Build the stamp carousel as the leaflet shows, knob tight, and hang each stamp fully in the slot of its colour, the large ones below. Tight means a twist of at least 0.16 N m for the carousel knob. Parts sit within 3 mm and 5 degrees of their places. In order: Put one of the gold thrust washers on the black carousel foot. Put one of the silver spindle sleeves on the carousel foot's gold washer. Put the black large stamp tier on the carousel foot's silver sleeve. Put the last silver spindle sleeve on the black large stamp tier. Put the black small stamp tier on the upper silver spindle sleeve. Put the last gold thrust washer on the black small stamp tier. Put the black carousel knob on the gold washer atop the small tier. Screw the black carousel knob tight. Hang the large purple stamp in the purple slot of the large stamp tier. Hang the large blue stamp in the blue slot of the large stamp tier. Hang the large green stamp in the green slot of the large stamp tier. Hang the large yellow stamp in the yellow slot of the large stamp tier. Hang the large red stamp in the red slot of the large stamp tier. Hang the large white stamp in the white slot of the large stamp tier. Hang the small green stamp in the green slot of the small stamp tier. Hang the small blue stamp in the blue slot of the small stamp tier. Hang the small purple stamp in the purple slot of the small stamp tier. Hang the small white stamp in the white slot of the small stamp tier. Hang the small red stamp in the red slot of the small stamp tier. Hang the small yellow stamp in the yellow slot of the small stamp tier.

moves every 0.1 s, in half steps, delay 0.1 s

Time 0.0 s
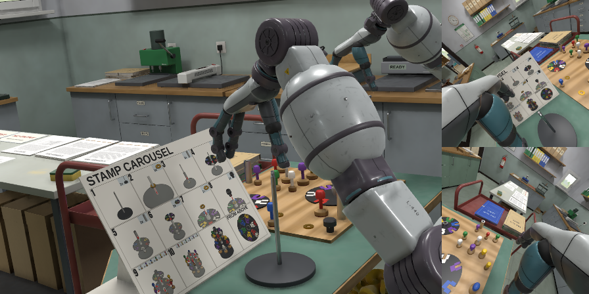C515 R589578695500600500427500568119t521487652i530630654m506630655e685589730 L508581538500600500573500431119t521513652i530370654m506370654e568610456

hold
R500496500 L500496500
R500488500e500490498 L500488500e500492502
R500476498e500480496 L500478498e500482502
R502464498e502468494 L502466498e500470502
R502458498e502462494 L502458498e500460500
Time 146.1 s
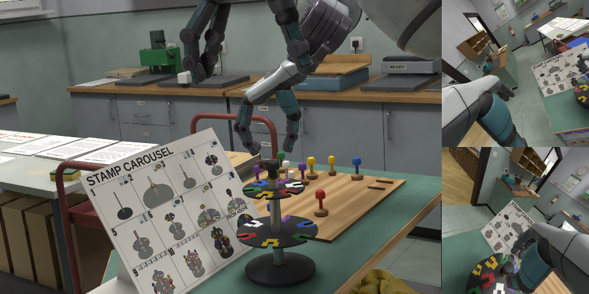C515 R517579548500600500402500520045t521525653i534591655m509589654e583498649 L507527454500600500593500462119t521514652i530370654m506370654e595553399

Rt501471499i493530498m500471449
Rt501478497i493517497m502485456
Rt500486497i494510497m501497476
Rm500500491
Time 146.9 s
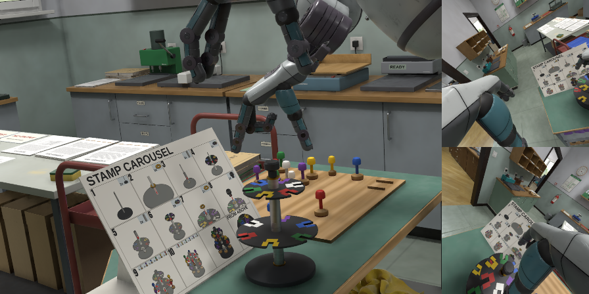C515 R517579548500600500402500520085t521487652i522629653m508554593e583498649 L507527454500600500593500462119t521514652i530370654m506370654e595553399

R526522590496518504500t500513501i500489501e535510573
R534528619494522506500t500511500i500491500e551514598
R539530633492524505500t500511500i500491500e563520607
R541536635492526505500t500511500i500490500e569528607
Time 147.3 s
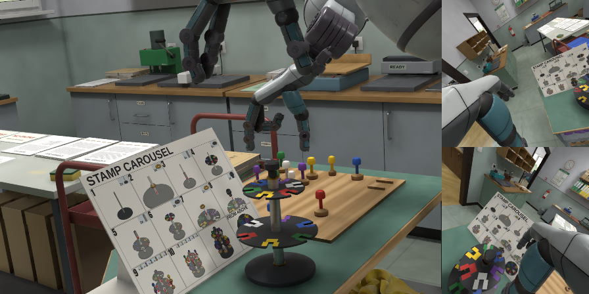C515 R522583567496600496405498532062t521502653i521614655m508554593e590500662 L507527454500600500593500462119t521514652i530370654m506370654e595554399

R541534633494528506500t500511500i500489500e573524599
R539534631494526506500t500512500i500489500e578524592
R539534631494526506500t500510500i500489500e586526592
R539534633494526506500t500510500i500489500e592530589
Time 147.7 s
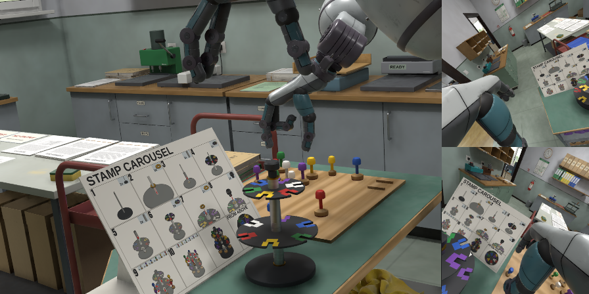C515 R530590594490599492413496549042t521515653i521601655m508554593e605506683 L507527454500600500593500462119t521514652i530370654m506370654e595554399

R541534633494528506500t500509500i501489500e595532581
R541532633494528506500t500509500i501494500e601530577
R541534633494526506500t500508500i501495500e607532572
R539534631494526506500t500502500i500496500e608532564
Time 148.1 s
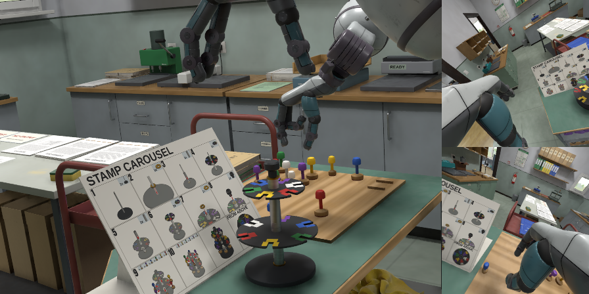C515 R539597621484598489424495565026t521526653i522590655m508554593e625512701 L507527454500600500593500462119t521514652i530370654m506370654e595554399

R539532631494526506500t500503500e614530558
R541536631492526505500t500503499i500494499m500500499e613528548
R539532633494526506500t500501500i500499500m500501500e613526542
R541536633494526506500t500501500i500498500m500501500e614530536
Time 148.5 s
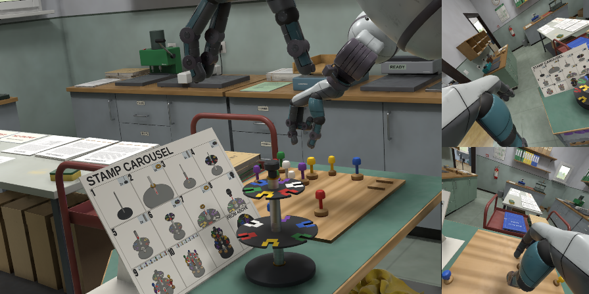C515 R546604648478597486437497578019t521530653i523585654m509554592e648518713 L507527454500600500593500462119t521514652i530370654m506370654e595554399

R541532631494528506500i500502500m500500501e608528528
R541534631494528506500i500501500e605524521
R536530621494524506500e593518515
R533528605494522506500e578516509
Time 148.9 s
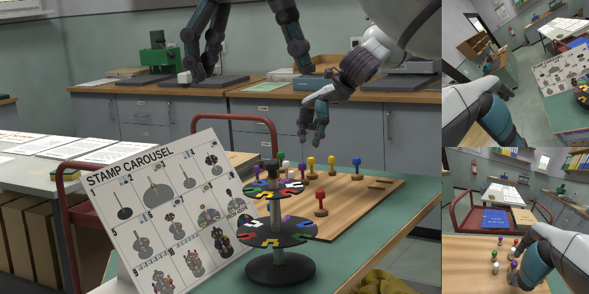C515 R554611674472595486453499588020t521530653i523586655m509555593e671524719 L507527454500600500593500462119t521514652i530370654m506370654e595554399

R523518574496516504500e554510506
R510510535
R499500508
hold
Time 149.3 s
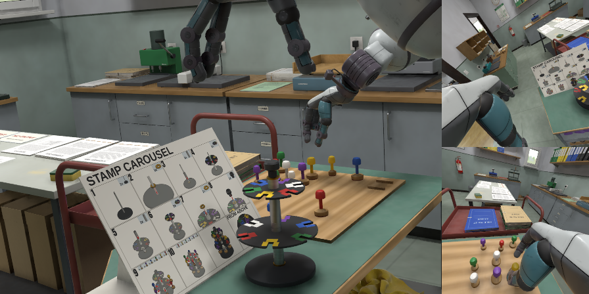C515 R558614687469594486461501592020t521530653i523586655m509554593e682526720 L507527454500600500593500462119t521514652i530370654m506370654e595554399

hold
hold
R486522493
R473544486
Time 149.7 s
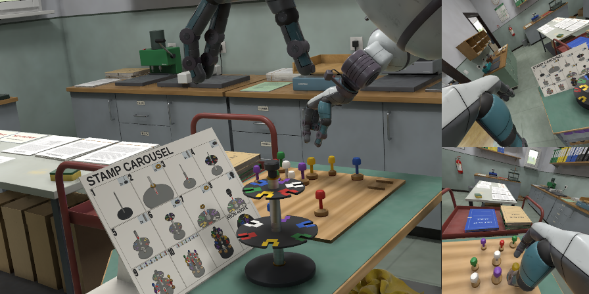C515 R558614687469594487461500592020t521530653i523586655m509554593e682526720 L507527454500600500593500462119t521514652i530370654m506370654e595553399

R461564479e436518494
R461564481e436520492
R471558484e448520492
R485544491e466518494
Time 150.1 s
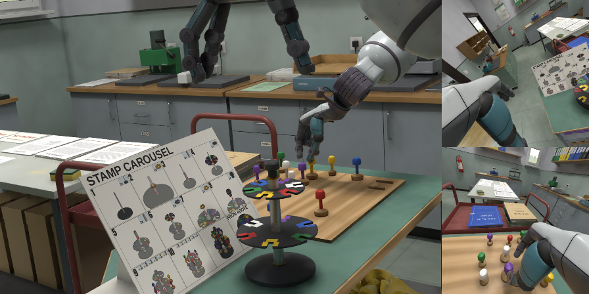C515 R550626683469594486461500592020t521530653i523586655m509554593e671530719 L507527454500600500593499462119t521514652i530370654m506370654e595553399

R492522497
hold
hold
hold
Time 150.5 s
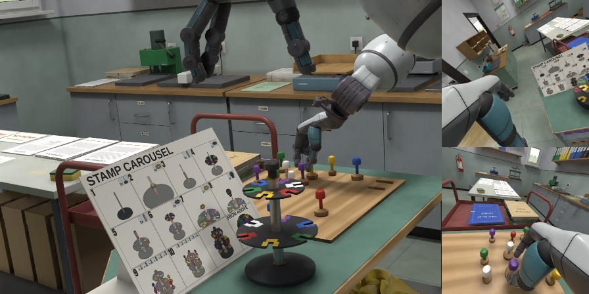C515 R549631682469594487461500592020t521530653i523586655m509554593e666532718 L507527454500600500593500462119t521514652i530370654m506370654e595553399

R498502500t500502500i500499500
R498504500t500505500i500495500
Rt500508500i501492500
Rt500506500i501490500
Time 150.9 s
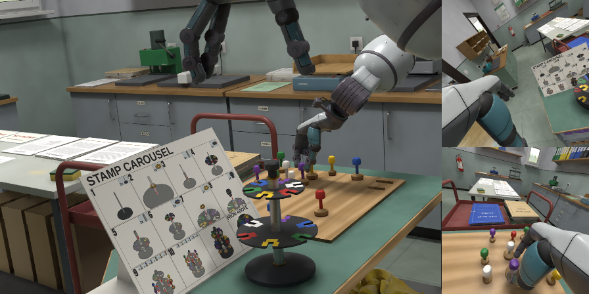C515 R549631682469594487461500592016t522533653i523584655m509554593e666532718 L507527454500600500593500462119t521514652i530370654m506370654e595553399

Rt500503499i500497499m500500499
R500496500t500506498i500495498m500499496
R500472500t501508498i501495498
R500442498m500500496
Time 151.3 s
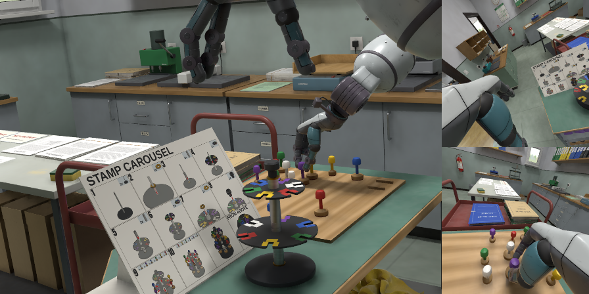C515 R549631682469594487461500592009t521537653i523579654m509554591e666532718 L507527454500600500593500462119t521514652i530370654m506370654e595553399

R499412492m500500496e516464503
R495400480500498500500i501494499m500500496e510458503
R488412445500486500500m500500496e496464500
R480440410500472500500m500500496e474476494
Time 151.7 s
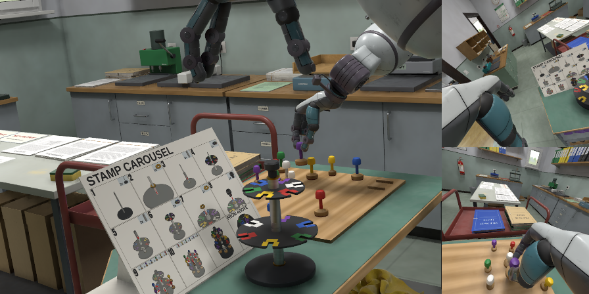C515 R548613680468594486460500592008t521538653i524579654m509554586e669526719 L507527454500600500593500462119t521514652i530370654m506370654e595553399

R470472384500464500500e449486488
R469498373500462498500t501507499m500500496e433494485
R469512370500462500500e423500481
R469512368500462500500e419502476
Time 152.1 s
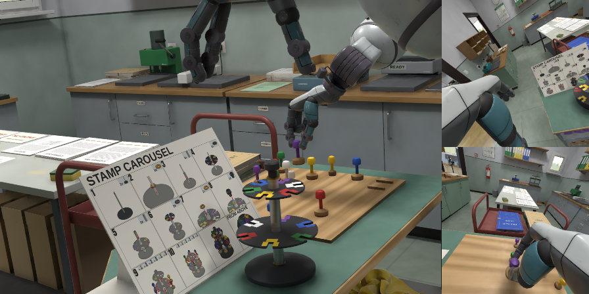C515 R543608656473594480439500579008t521538653i524579655m509554582e660523717 L507527454500600500593500462119t521514652i530370654m506370654e595553399

R469510368498462500500i501493498m500501498e418502472
R467508367498462500500e416502468
R469512370498462500500e414504464
R467510367498462502500e413504458
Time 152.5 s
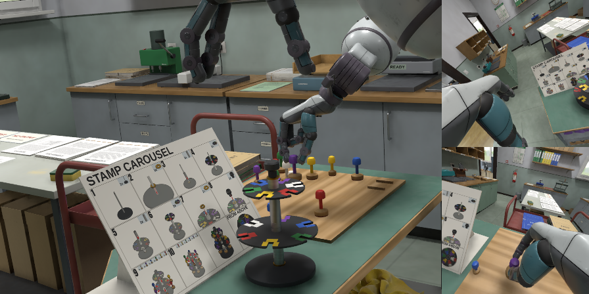C515 R537611628480594473420500560008t521538653i524579654m509555579e643523711 L507527454500600499593499462119t521514652i530370654m506370654e595553399

R469514368498462502500e411506452
R469514370500462502500e411506448
R469518373500466500500e414508446
R468520381498472500500e418512442
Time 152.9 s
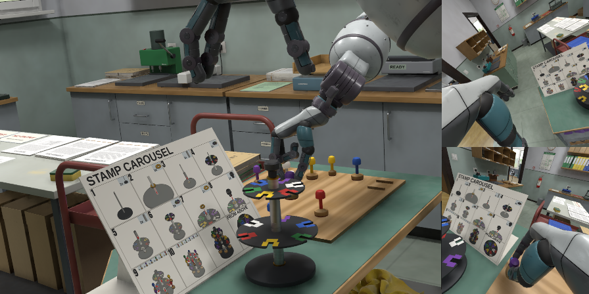C515 R531613601488594469407500537008t521538653i524579654m509555579e624524701 L507527454500600499593499462119t521514652i530370654m506370654e595553399

R471520394498482500500e426520441
R476524410e434528443
R481524424e444530448
R484522439e455526457
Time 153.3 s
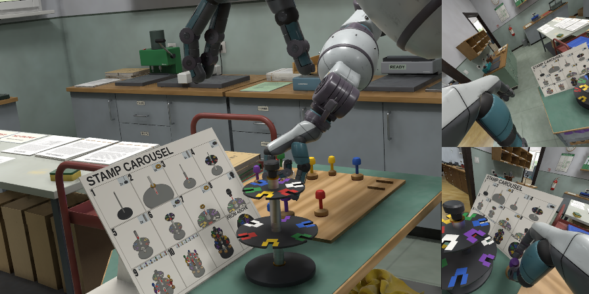C515 R526618580492594468404501526008t521538653i524579654m509555579e608527689 L507527454500600499593499462119t521514652i530370654m506370654e595553399

R488510465e474516472
R497504488e491508489
Re500502500
hold
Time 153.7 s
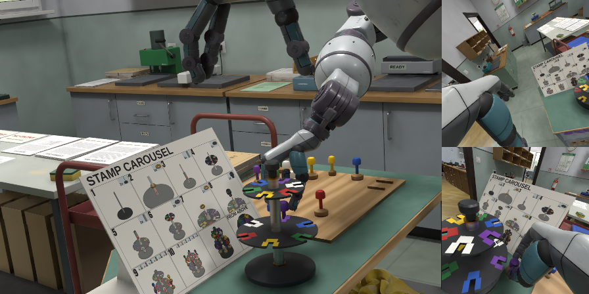C515 R524620574491594467404500527008t521538653i524579654m509555579e602530683 L507527454500600500593500462119t521514652i530370654m506370654e595553399

R500500498
R497498482
R496496466
R495496460e476500472
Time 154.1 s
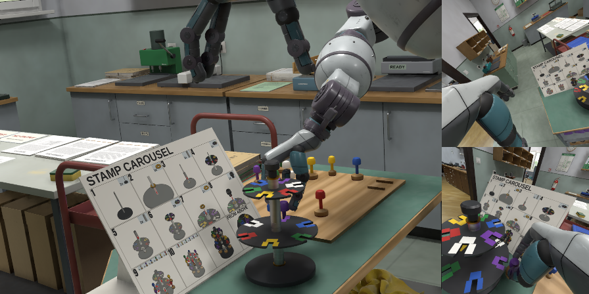C515 R524620572491594467404500527008t521538653i524579654m509555579e601531682 L507527454500600500593500462119t521514652i530370654m506370654e595553399

R491498463500498502500e478498474
R486500473500490502500
R483502483500480500500
R476500494500468500500
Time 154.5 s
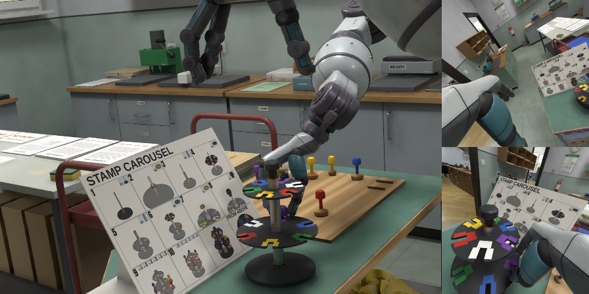C515 R522620565492594467403500522008t521538653i524579654m509555579e597531677 L507527454500600500593500462119t521514652i530370654m506370654e595553399

R472502500500458500500e500466500
R470504504500456500500e496454494
R472502500498458500500
R482500501498472500500
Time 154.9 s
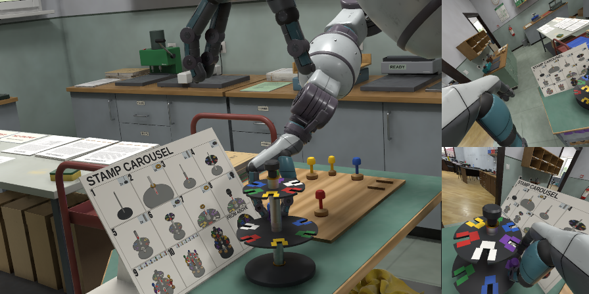C515 R517620565502594467400500494008t521538653i524579654m509555579e596524676 L507527454500600500593500462119t521514652i530370654m506370654e595553399

R492500501
hold
hold
R500500498t501504499i500497499
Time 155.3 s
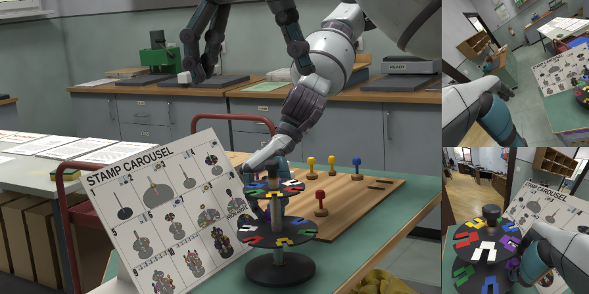C515 R515620565505594466401500486008t522538653i524579654m509555579e595520674 L507527454500600500593500462119t521514652i530370654m506370654e595553399

R500502496t499500500i500499500
Rt500499500i500501500
Rt500499500
Rt500499500i500501500
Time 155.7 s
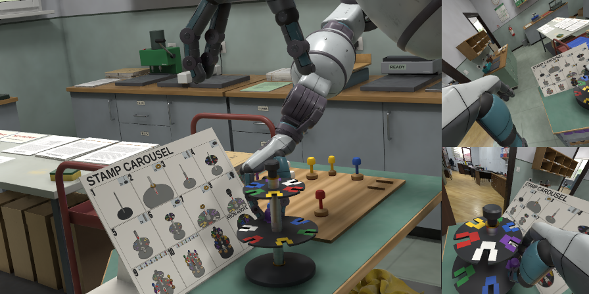C515 R515620564505594466401500486010t521537653i524580655m509555579e595521674 L507527454500600500593500462119t521514652i530370654m506370654e595553399

Rt500498500i500501500
Rt500494500i499505500m500500501
R500498504t500492500i499506500m500499506
R496488526t500491500m500498509
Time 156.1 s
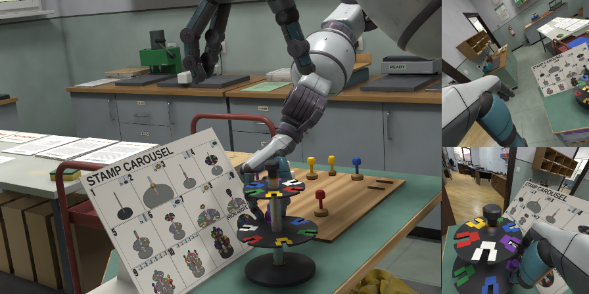C515 R515620564505594466401500486015t521534653i523583655m509555580e595521674 L507527454500600500593500462119t521514652i530370654m506370654e595553399

R492474552i499502500m500499509
R489462573t500499500m500500507e532444530
R490458584t500502500m500500503e536436531
R494460590m500500503e542434533
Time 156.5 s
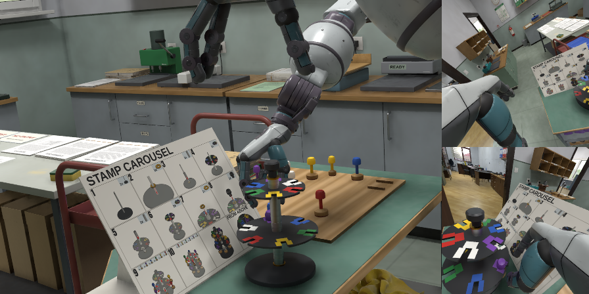C515 R513615575504594466401500486022t521527653i522587655m509554590e599515678 L507527454500600500593500462119t521514652i530370654m506370654e595553399

R499466594m500501502e546438533
R510472611t500501500e564468555
R523480630500498500500e589508580
R540492641500496498500e600518585
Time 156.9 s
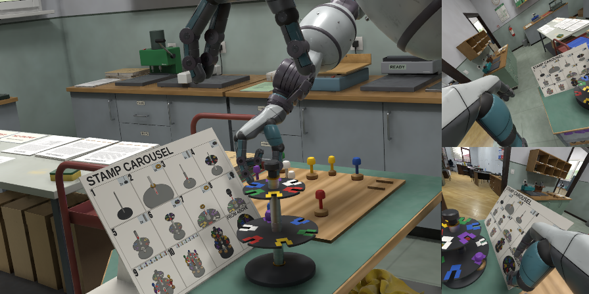C515 R514608596504594466401499486021t521529653i522587655m509554592e609504687 L507527454500600500593500462119t521514652i530370654m506370654e595553399

R548496642500494498500e609526582
R557498634e615532576
R569506627500496498500e619538571
R578506622500494500500e626530563
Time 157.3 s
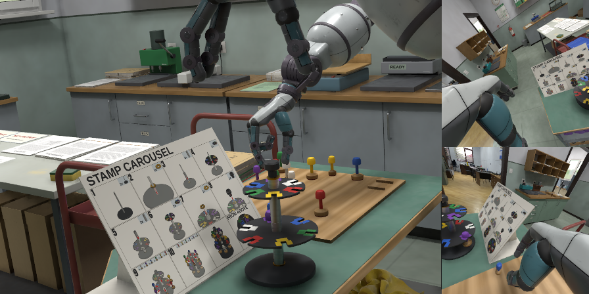C515 R525608624505594466401500483020t521530653i522587655m509554592e631510704 L507527454500600500593500462119t521514652i530370654m506370654e595554399

R586506618500494500500e630532555
R592508615500494498500e633536547
R596510611e632536537
R599512607500496498500e634534530
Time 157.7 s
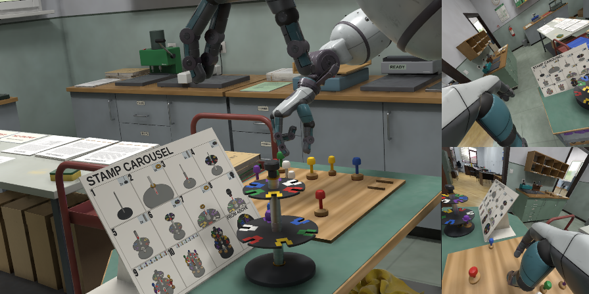C515 R543609648506594467402499480020t521530653i522587655m509554592e658517716 L507527454500600500593500462119t521514652i530370654m506370654e595554399

R599510607500494498500e629532519
R601512605500494498500e624530511
R599508607500494498500e620524504
R599514607e612524498
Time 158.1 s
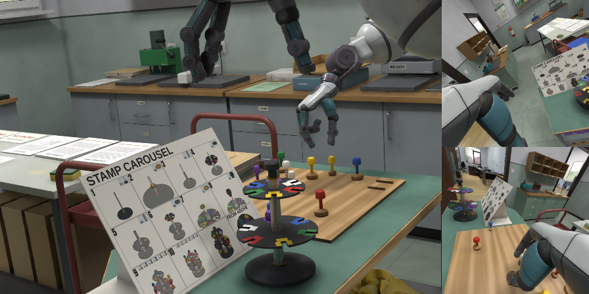C515 R563611670507594467403499477020t521530653i522587655m509554592e685523720 L507527454500600500593500462119t521514652i530370654m506370654e595554399

R595512605498496498500e601518493
R584506594500496500500
R569512573500496498500
R539506543
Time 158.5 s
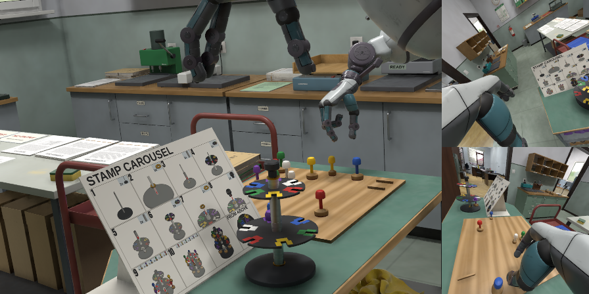C515 R582613690507594467403499474020t521530653i522587655m509554592e707527719 L507527454500600500593500462119t521514652i530370654m506370654e595554399

hold
hold
R496500500
hold
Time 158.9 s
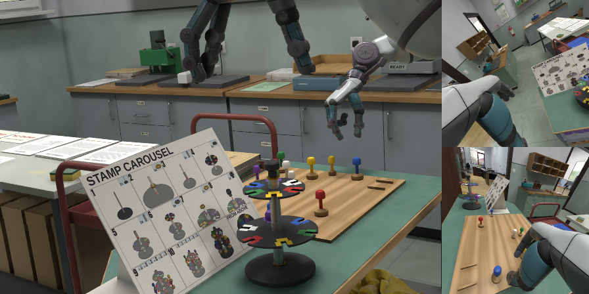C515 R585614693509594467404500474020t521530653i522587655m509554592e711528718 L507527454500600500593500462119t521514652i530370654m506370654e595553399

hold
R505522484
R508546469
R511566457
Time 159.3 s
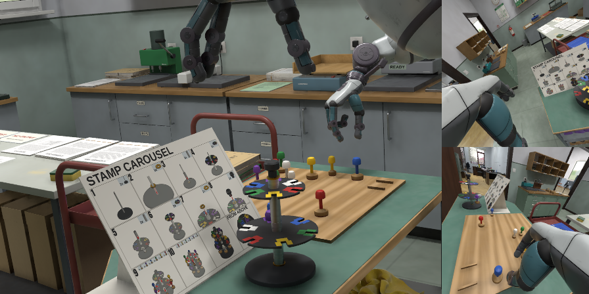C515 R586616692509594467404500474020t521530653i522587655m509554592e711528718 L507527454500600500593500462119t521514652i530370654m506370654e595553399

R511566459
R510558469
R508544478
R503524490
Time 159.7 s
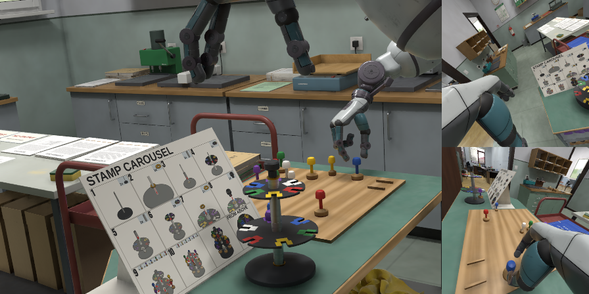C515 R587629684509594467404500474020t521530653i522587655m509554592e709531719 L507527454500600500593500462119t521514652i530370654m506370654e595553399

hold
hold
hold
R500502496t500501500i500499500
R500504496t500505500i501495500
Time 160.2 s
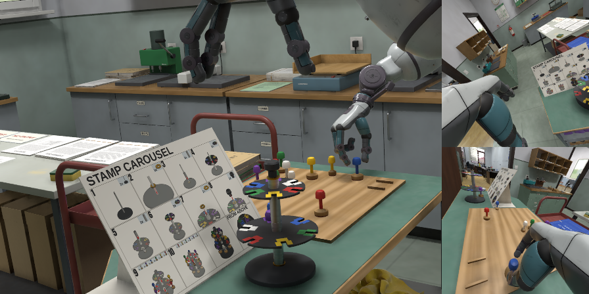C515 R588631684509594467404500474020t521530653i522587655m509554592e708531719 L507527454500600500593500462119t521514652i530370654m506370654e595553399

Rt500508500i501492500
Rt500510500i501490500
Rt500503499i500498499
R500494500t500505499i500495499m500500497
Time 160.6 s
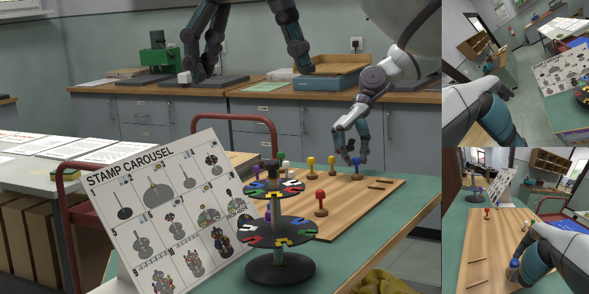C515 R588631683509594467404500474009t521537654i523579655m509554592e708531719 L507527454500600500593500462119t521514652i530370654m506370654e595553399

R500468500t501507498i501494498m500499496
R498436498
R493406491t501507498i501493498m500500496e522478498
R483396479500502500500m500500496e514480497
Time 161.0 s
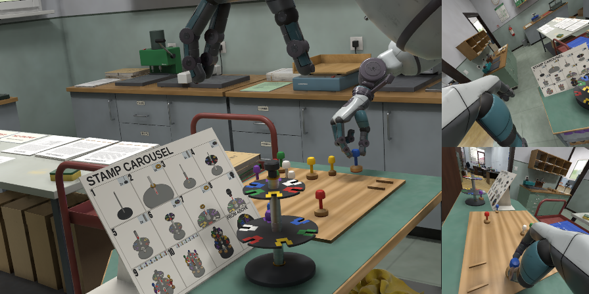C515 R587623683509594467404500474008t522538653i523579654m509554589e710530718 L507527454500600500593500462119t521514652i530370654m506370654e595553399

R459406453500514500500m500500496e494482502
R439432430500528498500m500500496
R430470417500534498500
R426486417500532500500i501494499m500500496
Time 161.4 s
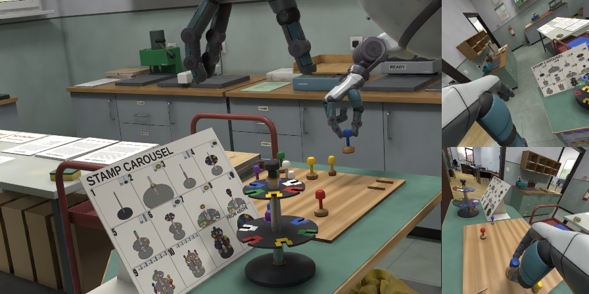C515 R578607672505594466401501486008t522538653i523578654m509554584e709527719 L507527454500600500593500462119t521514652i530370654m506370654e595553399

R428498417500530502500
R432500415500530502500m500501497e417510506
R436500413500532502500e414526502
R440504406500534502500e406526499
